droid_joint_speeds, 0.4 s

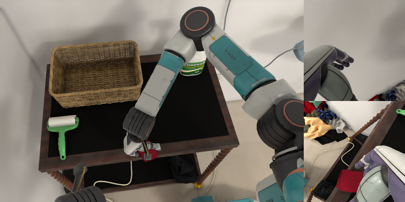R joints 95 74 -116 124 73 -70 57, 342 -288 81, -56 1 -83, 82 -6 -56, 48, tips 15 2 122, 15 94 121, 6 36 87, -8 32 78, -18 32 71. L joints 92 10 -81 86 52 -89 73, 593 -84 273, 0 0 -100, -100 0 0, 93, tips 15 10 122, 21 -103 119, 4 -105 123, -13 -106 119, -28 -102 98. Torso joints 407. Camera 386 0 943, -9 -49 -87, -99 14 3

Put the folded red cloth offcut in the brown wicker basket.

[-0.05, -0.46, 0.01, -0.24, 0.24, -0.07, -0.85, 0.68, 0.000, 0.021, 0.000, 0.000, -0.027, 0.002, 0.000, 0.000, 0.000, 0.000, 0.000, 0.000, 0.000, 0.000, 0.000, 0.00, 0.00, 0.00, 0.00, 0.00, 0.00, 0.00, 0.00, 0.000, 0.000, 0.000, 0.000, 0.000, 0.000, 0.000, 0.000, 0.000, 0.000, 0.000, 0.000, 0.000, 0.000, 0.000, -0.002]
